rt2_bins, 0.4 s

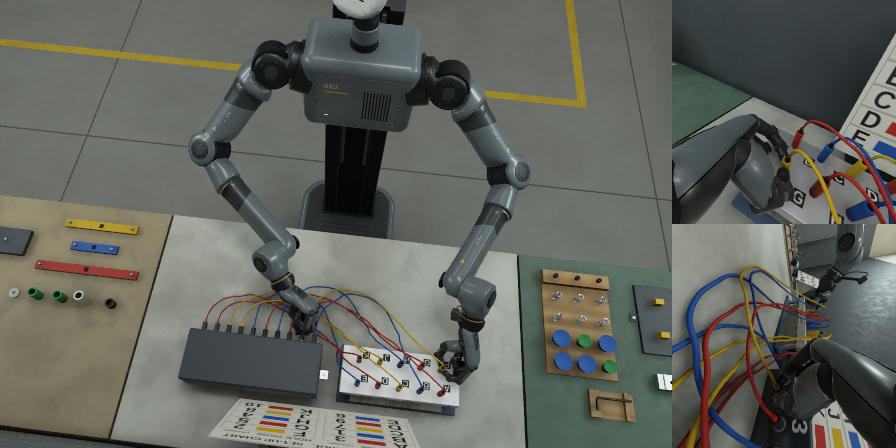R 641 -72 48, 72 -1 -70, 15 98 15, 0, tips 15 37 123, 24 58 124, 6 45 64, -14 42 57. L 707 293 99, 40 -59 -70, -73 -66 15, 2, tips 16 -32 107, 25 -56 109, 6 -45 64, -14 -43 56. Base. Camera 965 23 1394, -44 -3 -90, -12 99 3

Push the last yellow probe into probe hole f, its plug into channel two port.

0 134 128 128 127 127 128 255 127 128 127 128 128 128 128 128 128 128 128 128 128 128 128 128 128 128 255 128 128 128 128 128 128 128 128 128 128 128 128 128 128 128
